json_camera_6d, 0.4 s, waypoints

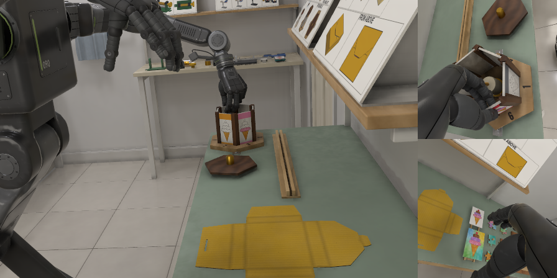R -103 -118 698, 9 95 31, 94 2 -34, 96, tips 15 -12 123, 21 106 124, 4 106 125, -13 107 122, -28 104 102. L 63 -95 1488, -2 87 49, -44 -45 78, 0, tips 15 -35 126, 21 -47 120, 5 -48 119, -9 -38 59, -21 -38 54. Camera 1259, -9 -95 -31
{"right": {"position": [-0.103, -0.118, 0.698], "rotation": [0.328, -0.323, 0.888, 0.940, 0.019, -0.340], "gripper": 0.096, "thumb": [0.015, -0.012, 0.123], "index": [0.021, 0.106, 0.124], "middle": [0.004, 0.106, 0.125], "ring": [-0.013, 0.107, 0.122], "little": [-0.028, 0.104, 0.102]}, "left": {"position": [0.063, -0.095, 1.488], "rotation": [-0.896, 0.204, -0.394, -0.443, -0.447, 0.777], "gripper": 0.000, "thumb": [0.015, -0.035, 0.126], "index": [0.021, -0.047, 0.120], "middle": [0.005, -0.048, 0.119], "ring": [-0.009, -0.038, 0.059], "little": [-0.021, -0.038, 0.054]}}

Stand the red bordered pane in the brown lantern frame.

{"right": {"position": [-0.102, -0.118, 0.698], "rotation": [0.328, -0.323, 0.888, 0.940, 0.020, -0.340], "gripper": 0.096, "thumb": [0.015, -0.012, 0.123], "index": [0.021, 0.106, 0.124], "middle": [0.004, 0.106, 0.125], "ring": [-0.013, 0.107, 0.122], "little": [-0.028, 0.104, 0.102]}, "left": {"position": [0.063, -0.094, 1.489], "rotation": [-0.896, 0.210, -0.392, -0.445, -0.452, 0.773], "gripper": 0.004, "thumb": [0.016, -0.029, 0.125], "index": [0.021, -0.047, 0.121], "middle": [0.005, -0.048, 0.118], "ring": [-0.010, -0.038, 0.059], "little": [-0.021, -0.038, 0.055]}}
